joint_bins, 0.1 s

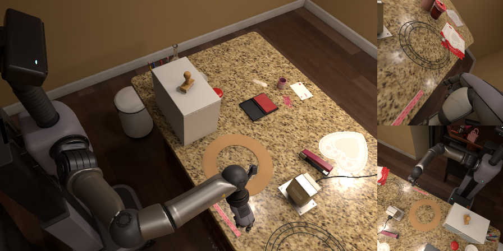R joints 149 74 32 83 -100 -92 90, 445 -498 132, 0 24 -97, 1 -97 -24, 61, tips 13 -11 103, 12 89 104, 5 36 62, -8 34 55. Torso joints 783. Camera 166 -666 1026, 29 50 -82, 87 -49 0

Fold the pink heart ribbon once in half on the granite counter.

131 124 129 138 128 122 138 193 128 128 128 128 128 128 128 128 128 128 128 128 128
